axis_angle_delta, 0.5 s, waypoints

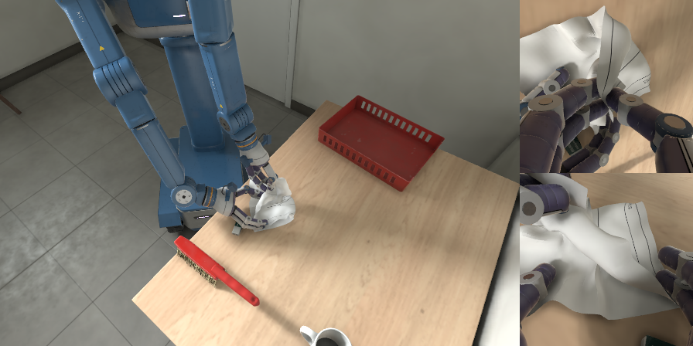R 540 200 17, 12 90 -41, 99 -10 9, 91, tips 0 -55 146, 12 53 147, -12 53 147. L 502 228 82, 33 31 -89, 62 64 46, 0, tips 0 8 146, 12 -3 148, -12 -4 147. Camera 997 153 799, -60 6 -80, 13 99 -2

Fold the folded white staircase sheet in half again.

right position: -0.2 -0.1 -0.5; rotation: -0.40 0.91 0.08 0.9; gripper: 9.0; thumb: 0.0 0.0 0.0; index: 0.0 0.0 0.0; middle: 0.0 -0.3 0.0
left position: -2.8 -0.4 -1.0; rotation: 0.12 -0.18 -0.98 13.4; thumb: 0.0 -1.3 -0.6; index: 0.0 1.1 -0.5; middle: 0.0 0.8 -0.3
